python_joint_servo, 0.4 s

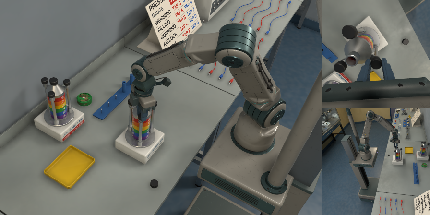R joints -69 30 -54 120 34 46 116, 440 178 237, 0 0 -100, -85 52 0, 25. Torso joints 614. Base. Camera -51 996 1249, 32 -63 -71, -85 -52 8
arm.servo_j([-1.201, 0.528, -0.935, 2.098, 0.596, 0.803, 2.017])
arm.gripper.move(0.025)
torso.move(0.614)
base.move(0.000, 0.000, 0.000)

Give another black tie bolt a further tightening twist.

arm.servo_j([-1.219, 0.543, -0.961, 2.097, 0.618, 0.814, 2.112])
arm.gripper.move(0.000)
base.move(0.000, 0.000, 0.001)
